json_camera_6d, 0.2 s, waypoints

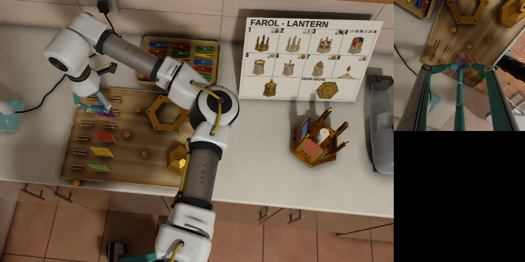R -292 -72 1053, 0 36 93, -9 93 -36, 0, tips 0 -8 199, 4 4 198, -4 4 199. Base. Camera 2041, 0 -36 -93
{"arm": {"position": [-0.292, -0.072, 1.053], "rotation": [0.996, 0.081, -0.035, -0.088, 0.929, -0.360], "gripper": 0.000, "thumb": [0.000, -0.008, 0.199], "index": [0.004, 0.004, 0.198], "middle": [-0.004, 0.004, 0.199]}, "base": [0.000, 0.000, 0.000]}

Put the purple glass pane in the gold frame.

{"arm": {"position": [-0.227, -0.069, 1.032], "rotation": [0.999, 0.049, -0.022, -0.054, 0.930, -0.362], "gripper": 0.008, "thumb": [0.000, 0.006, 0.193], "index": [-0.010, -0.006, 0.191], "middle": [0.011, -0.007, 0.191]}, "base": [0.000, 0.000, 0.000]}
